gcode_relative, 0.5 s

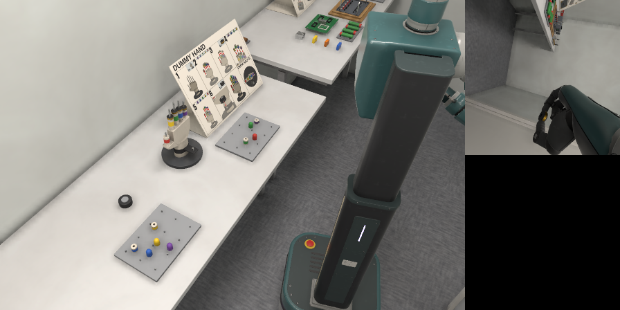R 471 -201 971, 22 -84 -50, 97 25 1, 7, tips 17 30 107, 18 61 108, 7 44 65, -10 42 58, -21 41 52. Base. Camera -903 214 1809, 68 17 -71, 24 -97 0

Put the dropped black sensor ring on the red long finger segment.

G91 G1 X-0.3 Y0.2 Z0.2 A0.0 B0.0 C0.0 S0.0
M100 (base) -37.8 51.5 10.6
